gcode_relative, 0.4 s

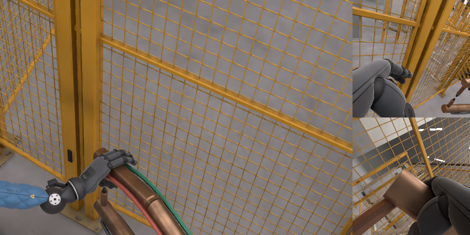R 628 -363 800, 83 -5 -56, 54 32 78, 78, tips 17 1 124, 28 98 124, 6 93 125, -17 94 121. L 340 69 939, 20 -77 -61, -96 -27 2, 96, tips 17 13 122, 29 -106 123, 6 -107 125, -18 -107 121. Camera 209 -1233 2207, 36 54 -76, 89 -44 11

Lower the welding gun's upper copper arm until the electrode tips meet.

T1 G91 G1 X0.3 Y0.9 Z-5.9 A-0.5 B0.1 C0.3 S72.5
T1 M100 (index) -0.3 -5.2 0.9
